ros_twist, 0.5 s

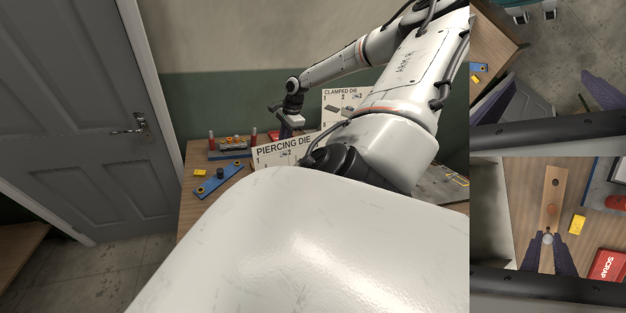R 181 -652 102, 0 0 -100, 64 -77 0, 21. L 366 72 491, 0 0 -100, 0 100 0, 128. Base. Head -62 40. Camera 109 -75 515, 35 -67 -65, -88 -47 0

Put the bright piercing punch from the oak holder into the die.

right_twist: {linear: {x: 0.020, y: -0.003, z: 0.036}, angular: {x: 0.00, y: 0.00, z: 0.00}}
right_gripper: {position: 0.000}
left_twist: {linear: {x: 0.000, y: 0.000, z: 0.000}, angular: {x: 0.00, y: 0.00, z: 0.00}}
left_gripper: {position: 0.128}
cmd_vel: {linear: {x: 0.000, y: 0.000}, angular: {z: 0.000}}
head: {pan: 0.00, tilt: 0.00}
